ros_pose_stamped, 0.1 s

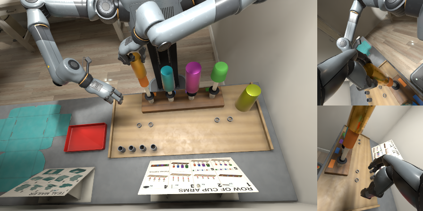R 441 -257 275, 0 1 -100, 50 87 1, 68, tips 17 4 123, 27 89 125, 6 89 125, -13 41 67. L 368 -106 422, 2 1 -100, 18 98 1, 43, tips 17 -16 123, 26 -76 125, 6 -75 125, -14 -42 56. Base. Camera 848 23 948, -44 -9 -89, 9 99 -14
right_pose: {position: {x: 0.4407, y: -0.2571, z: 0.2753}, orientation: {x: -0.257, y: -0.966, z: -0.004, w: 0.002}}
right_gripper: {position: 0.0681}
right_thumb: {thumb_x: 0.0166, thumb_y: 0.0044, thumb_z: 0.1234}
right_index: {index_x: 0.0274, index_y: 0.0891, index_z: 0.1251}
right_middle: {middle_x: 0.0056, middle_y: 0.0890, middle_z: 0.1247}
right_ring: {ring_x: -0.0131, ring_y: 0.0405, ring_z: 0.0666}
left_pose: {position: {x: 0.3677, y: -0.1057, z: 0.4219}, orientation: {x: 0.090, y: 0.996, z: 0.007, w: 0.007}}
left_gripper: {position: 0.0432}
left_thumb: {thumb_x: 0.0166, thumb_y: -0.0162, thumb_z: 0.1235}
left_index: {index_x: 0.0262, index_y: -0.0764, index_z: 0.1246}
left_middle: {middle_x: 0.0056, middle_y: -0.0754, middle_z: 0.1246}
left_ring: {ring_x: -0.0135, ring_y: -0.0423, ring_z: 0.0562}
base: {forward: 0.0000, left: 0.0000, turn_left: 0.000}

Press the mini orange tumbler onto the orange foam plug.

right_pose: {position: {x: 0.4407, y: -0.2576, z: 0.2752}, orientation: {x: -0.257, y: -0.966, z: -0.004, w: 0.002}}
right_gripper: {position: 0.0684}
right_thumb: {thumb_x: 0.0169, thumb_y: 0.0038, thumb_z: 0.1235}
right_index: {index_x: 0.0277, index_y: 0.0889, index_z: 0.1251}
right_middle: {middle_x: 0.0056, middle_y: 0.0889, middle_z: 0.1248}
right_ring: {ring_x: -0.0133, ring_y: 0.0404, ring_z: 0.0661}
left_pose: {position: {x: 0.3685, y: -0.1060, z: 0.4056}, orientation: {x: 0.089, y: 0.996, z: 0.008, w: 0.008}}
left_gripper: {position: 0.0282}
left_thumb: {thumb_x: 0.0198, thumb_y: -0.0476, thumb_z: 0.1152}
left_index: {index_x: 0.0253, index_y: -0.0602, index_z: 0.1216}
left_middle: {middle_x: 0.0056, middle_y: -0.0591, middle_z: 0.1198}
left_ring: {ring_x: -0.0134, ring_y: -0.0424, ring_z: 0.0561}
